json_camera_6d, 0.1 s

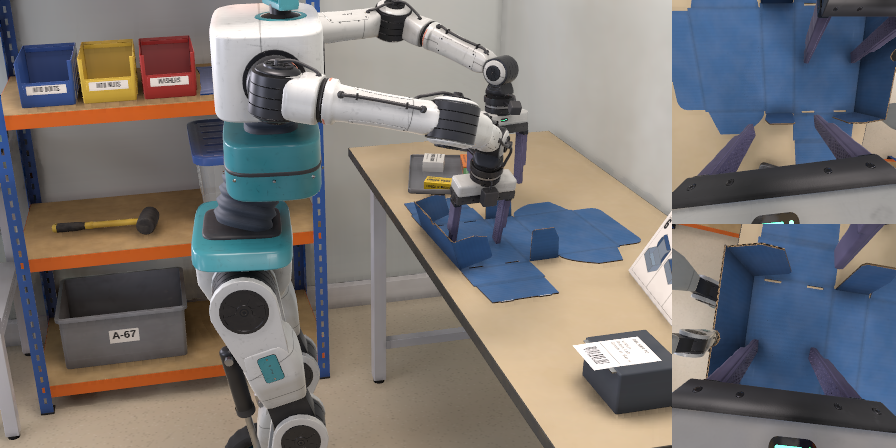R 304 34 2029, -4 79 61, 97 -12 22, 94. L 370 -99 2142, 2 93 36, -92 15 -35, 110. Base. Camera 857, -2 -92 -40
{"right": {"position": [0.304, 0.034, 2.029], "rotation": [-0.248, -0.602, 0.759, 0.968, -0.123, 0.219], "gripper": 0.094}, "left": {"position": [0.370, -0.099, 2.142], "rotation": [0.380, 0.331, -0.864, -0.925, 0.154, -0.348], "gripper": 0.110}, "base": [0.000, 0.000, 0.000]}

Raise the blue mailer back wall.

{"right": {"position": [0.304, 0.043, 2.033], "rotation": [-0.248, -0.602, 0.759, 0.968, -0.119, 0.221], "gripper": 0.094}, "left": {"position": [0.368, -0.073, 2.154], "rotation": [0.264, 0.373, -0.890, -0.964, 0.121, -0.235], "gripper": 0.111}, "base": [0.000, 0.000, 0.000]}
